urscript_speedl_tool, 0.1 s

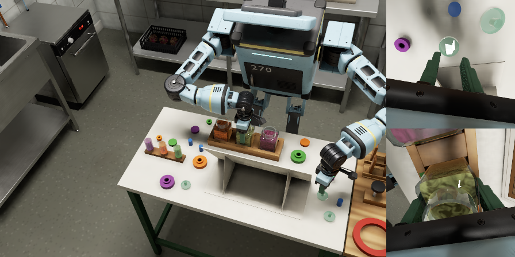R 93 1333 1133, 0 100 0, -38 0 -93, 74. L 380 1334 827, 0 100 0, -66 0 -75, 34. Base. Camera 1410, -8 74 66, 99 11 0

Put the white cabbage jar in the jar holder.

speedl(in_tool([0.000, 0.000, 0.000, 0.00, 0.00, 0.00]), a=5) # right
rq_move(42) # right
speedl(in_tool([0.000, 0.000, 0.000, 0.00, 0.00, 0.00]), a=5) # left
rq_move(175) # left
set_base([0.000, 0.000, 0.00])
